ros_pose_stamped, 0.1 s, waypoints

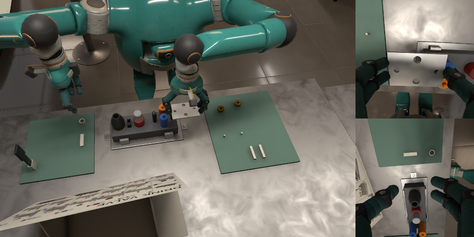R 446 -292 205, 0 1 -100, -100 1 0, 48, tips 0 -33 146, 12 32 146, -12 32 147. L 482 26 144, 0 0 -100, 1 -100 0, 79, tips 0 51 146, 12 -45 147, -12 -45 147. Base. Camera 979 -81 821, -56 9 -82, 16 99 1
right_pose: {position: {x: 0.4463, y: -0.2922, z: 0.2055}, orientation: {x: -0.703, y: 0.712, z: 0.004, w: 0.001}}
right_gripper: {position: 0.0478}
right_thumb: {thumb_x: 0.0000, thumb_y: -0.0330, thumb_z: 0.1455}
right_index: {index_x: 0.0115, index_y: 0.0318, index_z: 0.1465}
right_middle: {middle_x: -0.0115, middle_y: 0.0321, middle_z: 0.1469}
left_pose: {position: {x: 0.4819, y: 0.0263, z: 0.1441}, orientation: {x: -1.000, y: -0.003, z: 0.000, w: 0.000}}
left_gripper: {position: 0.0791}
left_thumb: {thumb_x: 0.0000, thumb_y: 0.0513, thumb_z: 0.1457}
left_index: {index_x: 0.0115, index_y: -0.0451, index_z: 0.1468}
left_middle: {middle_x: -0.0115, middle_y: -0.0448, middle_z: 0.1467}
base: {forward: 0.0000, left: 0.0000, turn_left: 0.000}

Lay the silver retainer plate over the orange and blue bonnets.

right_pose: {position: {x: 0.4462, y: -0.2922, z: 0.2055}, orientation: {x: -0.698, y: 0.716, z: 0.004, w: 0.002}}
right_gripper: {position: 0.0482}
right_thumb: {thumb_x: 0.0000, thumb_y: -0.0332, thumb_z: 0.1455}
right_index: {index_x: 0.0115, index_y: 0.0312, index_z: 0.1464}
right_middle: {middle_x: -0.0115, middle_y: 0.0319, middle_z: 0.1469}
left_pose: {position: {x: 0.4593, y: -0.0208, z: 0.1441}, orientation: {x: -1.000, y: -0.003, z: 0.002, w: -0.002}}
left_gripper: {position: 0.0642}
left_thumb: {thumb_x: 0.0000, thumb_y: 0.0381, thumb_z: 0.1456}
left_index: {index_x: 0.0115, index_y: -0.0353, index_z: 0.1466}
left_middle: {middle_x: -0.0115, middle_y: -0.0350, middle_z: 0.1464}
base: {forward: 0.0003, left: -0.0001, turn_left: 0.000}
